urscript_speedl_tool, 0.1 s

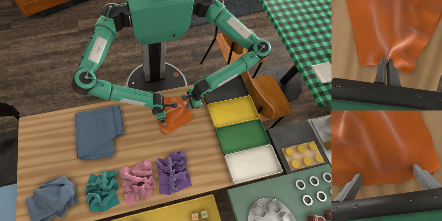R 18 1267 534, 14 99 3, 22 0 -98, 110. L 177 1235 585, -25 97 -6, -24 0 97, 4. Base. Camera 1293, 3 91 41, 100 -3 0

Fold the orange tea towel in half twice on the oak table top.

speedl(in_tool([-0.002, -0.061, 0.007, 0.00, 0.00, 0.00]), a=5) # right
rq_move(17) # right
speedl(in_tool([0.000, 0.000, 0.000, 0.00, 0.00, 0.00]), a=5) # left
rq_move(246) # left
set_base([0.000, 0.000, 0.00])
